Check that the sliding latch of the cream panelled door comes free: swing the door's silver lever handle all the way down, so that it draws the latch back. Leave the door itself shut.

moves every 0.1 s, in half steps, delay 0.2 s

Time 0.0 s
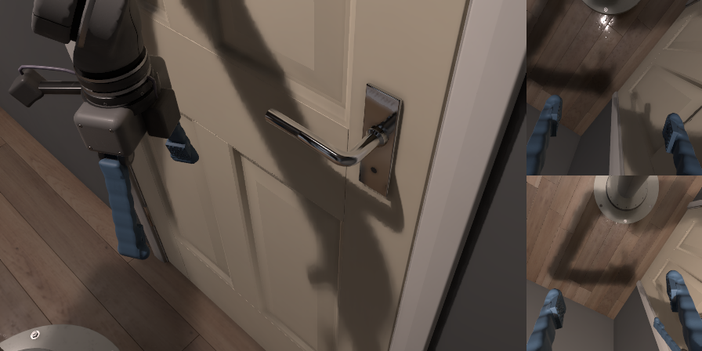C549 R395564310501600500511500599124e374520232 L462616343500600500528500596124e432511410

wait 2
L502498500502500498497e504506502
L506496501504502498500e504508500
L508494503506504497497e504508496
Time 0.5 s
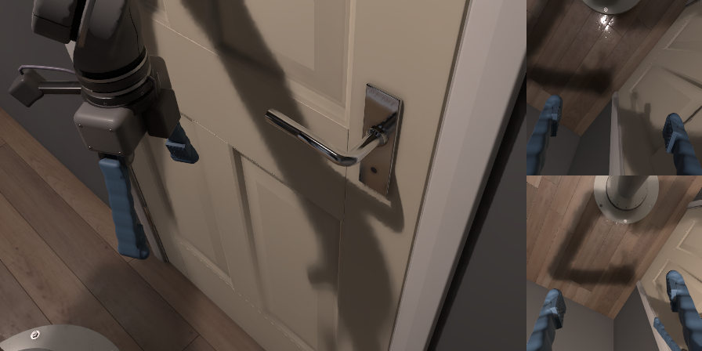C549 R395564310501600500511500599124e374520232 L462616343500600500528500596124e432511410

L510492503511506495500e503504490
L512490503513506491495e502502484
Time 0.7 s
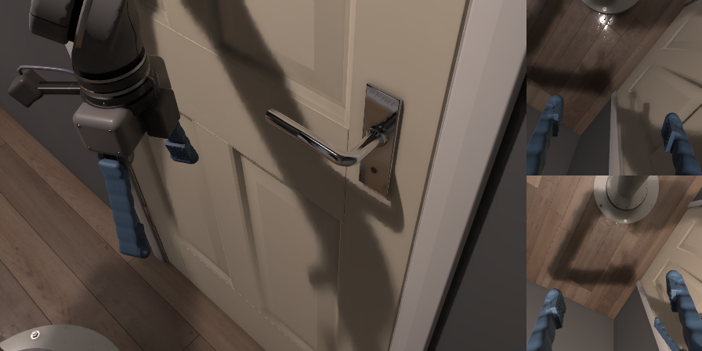C549 R395564310501600500511500599124e374520232 L463616343501600501529498596121e433512410

L516488504515506489500e502504480
L520488506517508490494e502508478
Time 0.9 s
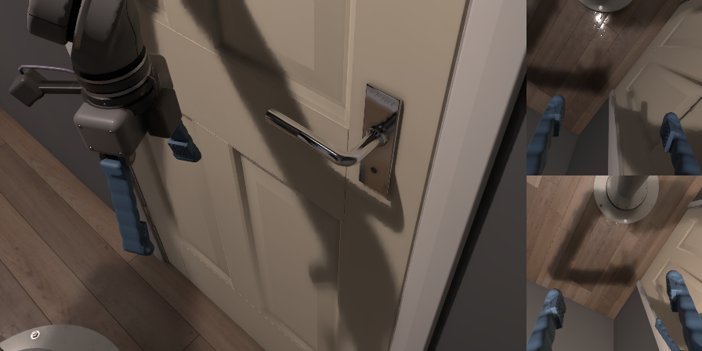C549 R395564310501600500511500599124e374520232 L464615344502600504530495595118e433512410

L522486504519510488500e504512474
L524486504523510486494e505514470
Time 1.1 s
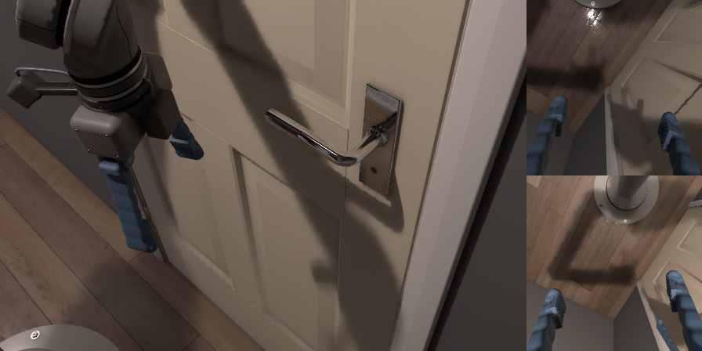C549 R395564310501600500511500599124e374520232 L465614344505600507532491594113e433512408

L528482505526512484500e503514466
L531482507526512484492e503514464
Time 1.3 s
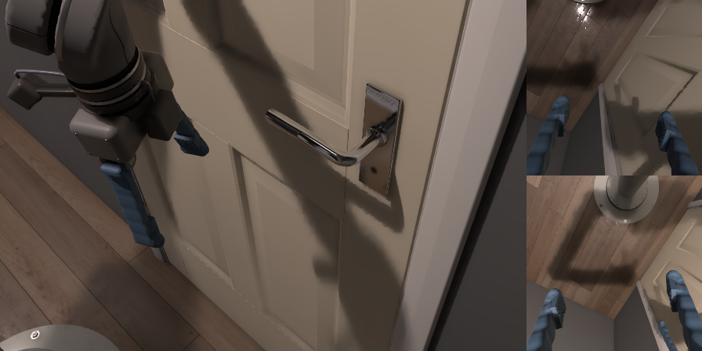C549 R395564310501600500511500599124e374520232 L467613345509599514534484592107e434513406

L532480505528514485500e502514462
L533478507530514483494e502516462
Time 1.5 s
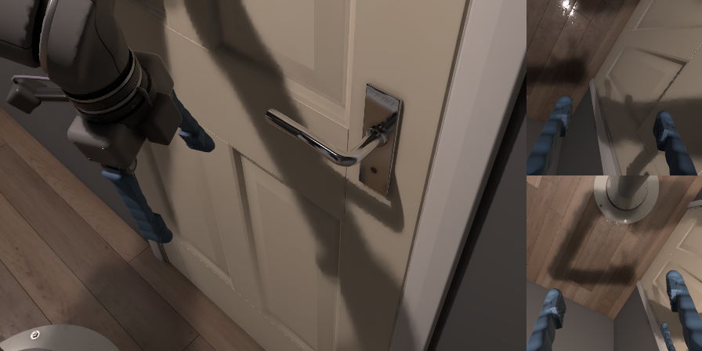C549 R395564310501600500511500599124e374520232 L469612345513597519536477590101e434515403

L531476507530514481500e498510458
L531476509530514481492
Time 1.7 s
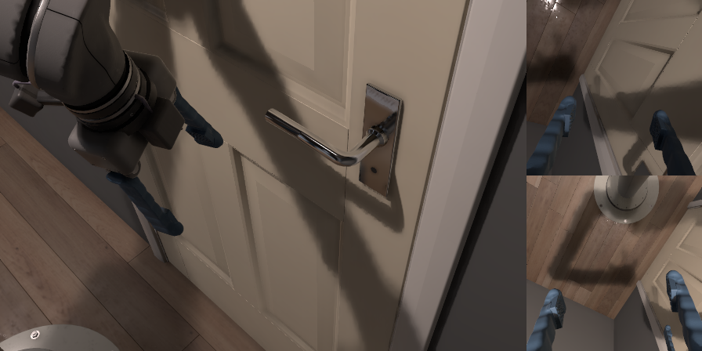C549 R395564310501600500511500599124e374520232 L472610346520594528539466586093e434516400

L531474509530514481500e490500457
L529474509530514483494e494508461
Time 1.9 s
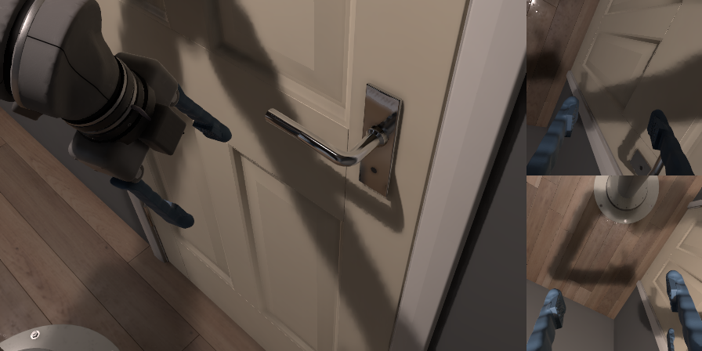C549 R395564310501600500511500599124e374520232 L475608346526590536541456580087e434517396

L529474507530514483500e495510463
L527476507528514483494e494506463
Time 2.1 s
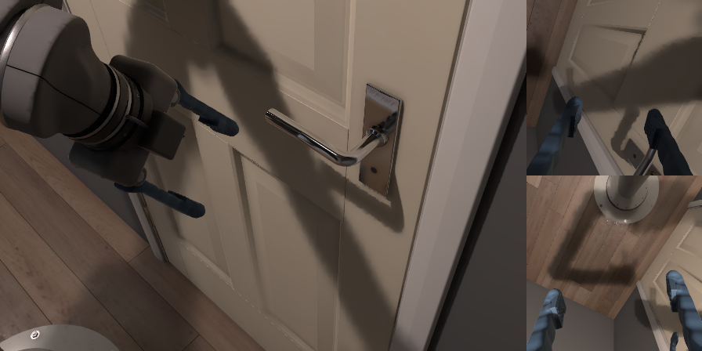C549 R395564310501600500511500599124e374520232 L478605347533584543541446574079e434517392

L527476507528512483500e490502463
L527478507526512484495e493506469
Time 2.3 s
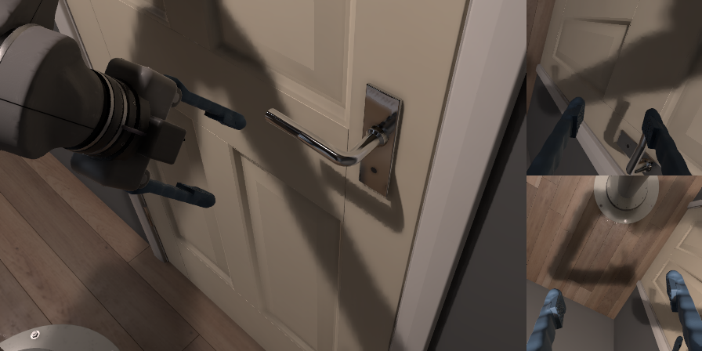C549 R395564310501600500511500599124e374520232 L480604348538580547541440568073e433518389

L526478504524512484500e497510474
L526482504523510486497e500516482
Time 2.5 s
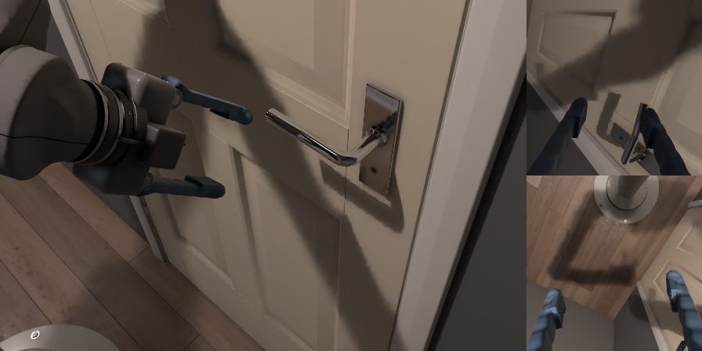C549 R395564310501600500511500599124e374520232 L483601348545571553540430559067e432518386

L522484504521510488500e502516484
L520486502517508490500
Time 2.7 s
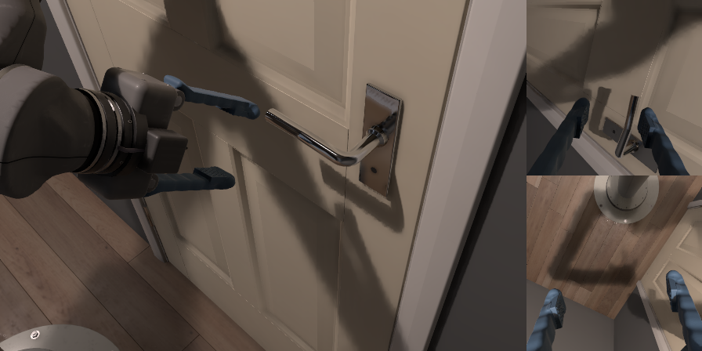C549 R395564310501600500511500599124e374520232 L485599349549566556539425554062e432519384

L516488502515506491500
L512490501513506491497e501510492
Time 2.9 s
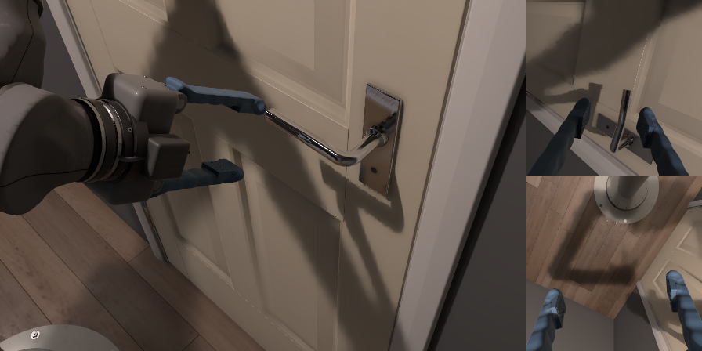C549 R395564310501600500511500599124e374520232 L487597349555559560537419545059e432521382

L508494501e504512498
L504496500504504496500
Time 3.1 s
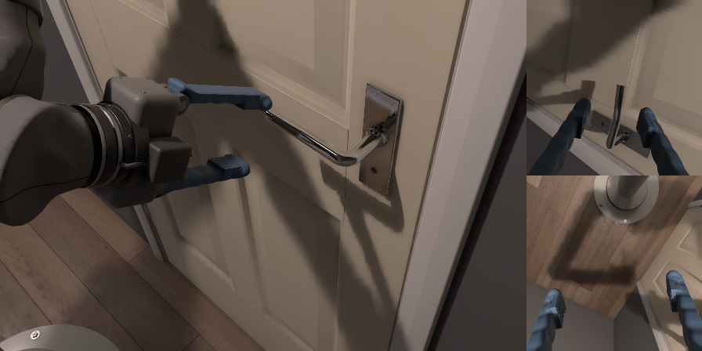C549 R395564310501600500511500599124e374520232 L489596349557554561536416541059e432521381

L504498500504502498500
hold
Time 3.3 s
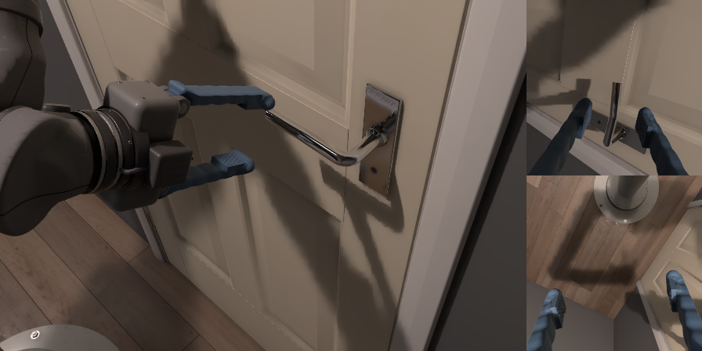C549 R395564310501600500511500599124e374520232 L490596349560551562535414538056e432523381

hold
hold
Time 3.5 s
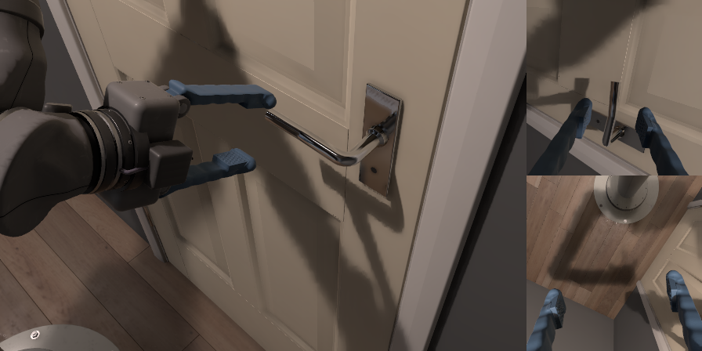C549 R395564310501600500511500599124e374520232 L490595349560550562535414537056e432523381

L502502502
L503504506498500498497
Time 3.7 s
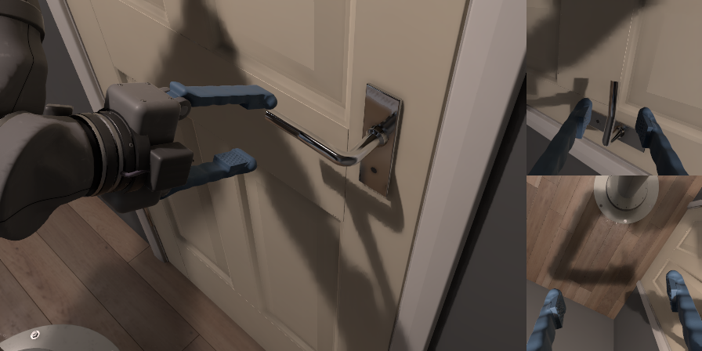C549 R395564310501600500511500599124e374520232 L490596349560550562535413536056e432523380

L509510511
L515514515498498498494
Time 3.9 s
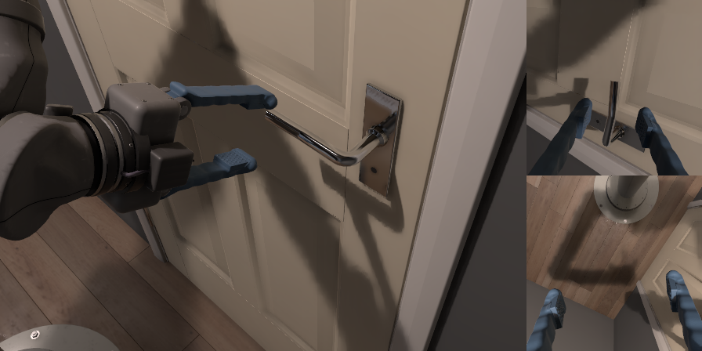C549 R395564310501600500511500599124e374520232 L490596349560550562535413536056e432523380

L520518520e516526522
L524518522498498498497e523536532
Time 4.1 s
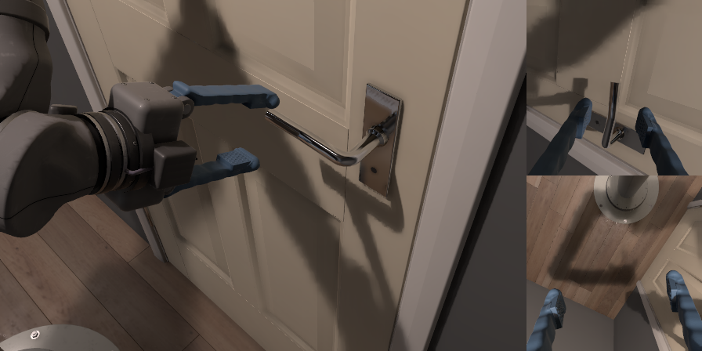C549 R395564310501600500511500599124e374520232 L491597351561550562534413536054e433523381

L526520527
L528520527496498498500
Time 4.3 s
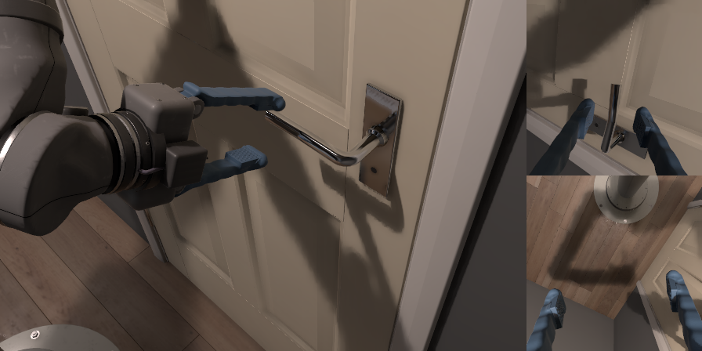C549 R395564310501600500511500599124e374520232 L493598352560549562533413537047e434525382

L528520527
L526522525496498498495
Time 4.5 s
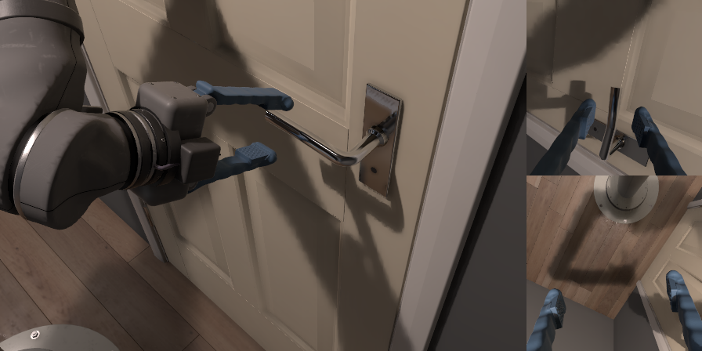C549 R395564310501600500511500599124e374520232 L495600355560550562532413538047e436529386

L522518520
L516516518498498498500
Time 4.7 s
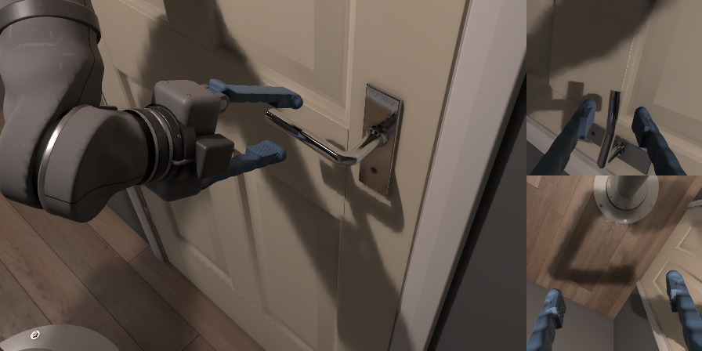C549 R395564310501600500511500599124e374520232 L498602357560550562532413539043e437531388

L511510515
L507506511500500498500
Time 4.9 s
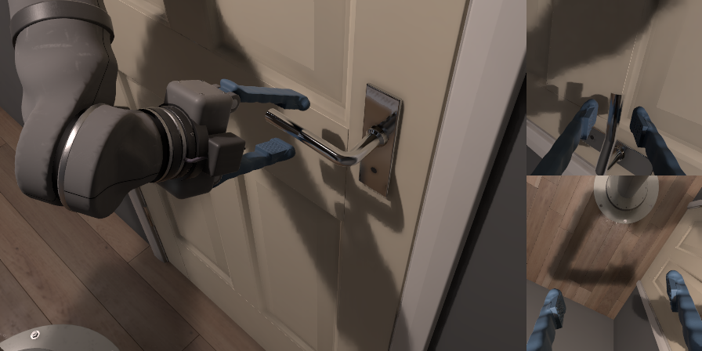C549 R395564310501600500511500599124e374520232 L500603359560550562531414540042e438532389

hold
hold
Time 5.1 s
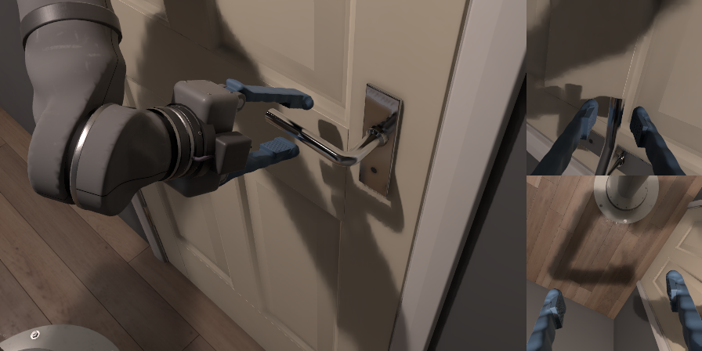C549 R395564310501600500511500599124e374520232 L501604361560550563530413540042e438533390

hold
L500500500500500500485
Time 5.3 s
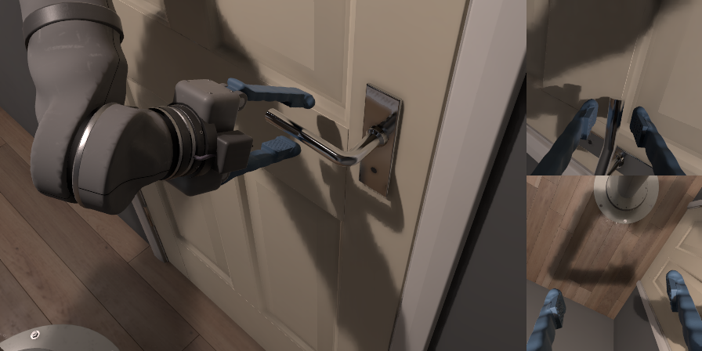C549 R395564310501600500511500599124e374520232 L501605361561549562530413540042e439533391

hold
hold
hold
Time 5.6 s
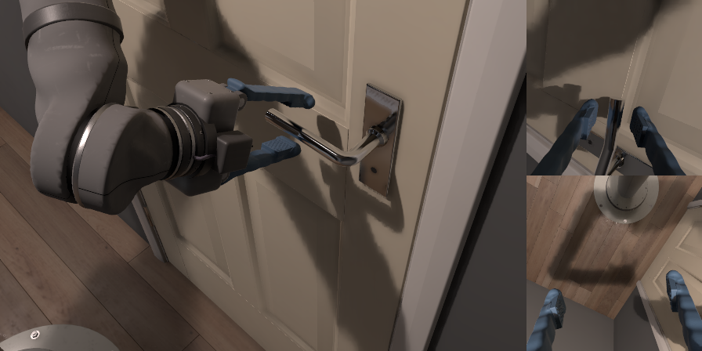C549 R395564310501600500511500599124e374520232 L501605361561549562530413540042e439533391

L500500500498500500473
hold
